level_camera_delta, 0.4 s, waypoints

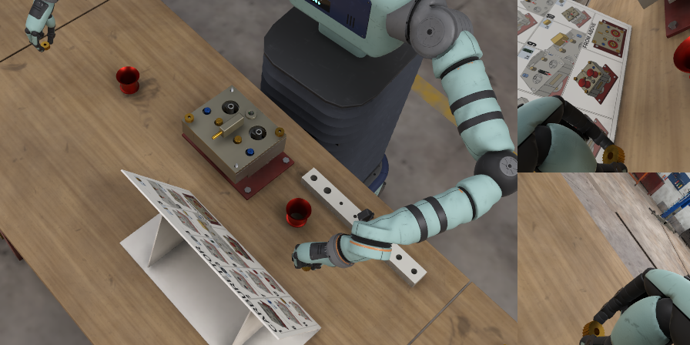R -421 1232 1049, -1 100 0, -55 0 -83, 7, tips 13 25 104, 13 53 105, 5 37 56. L 176 1278 532, 0 100 0, 100 0 -9, 7, tips 13 -26 104, 14 -53 105, 6 -38 52. Base. Camera 2143, 5 86 50, 100 -6 0

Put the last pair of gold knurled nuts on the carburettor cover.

R544467487499468499493t501510497i501491497m500501498 L492470511500494500493t501491498i501508498m500500500 B500500500
